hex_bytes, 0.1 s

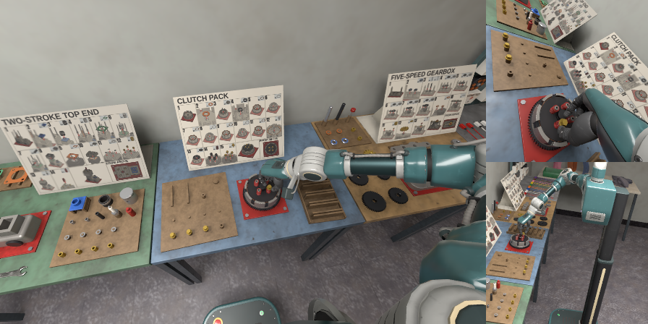R 89 622 363, 0 100 1, -81 0 58, 9, tips 15 29 125, 15 64 125, 6 43 71, -10 42 64, -21 39 58. Base. Head -11 53. Camera 1528, 0 80 60, 100 0 0

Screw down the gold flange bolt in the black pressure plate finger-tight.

7FB7FD8017FB8026FFE758008008008008008008008008008007F28087FD7FE80C800800800800800
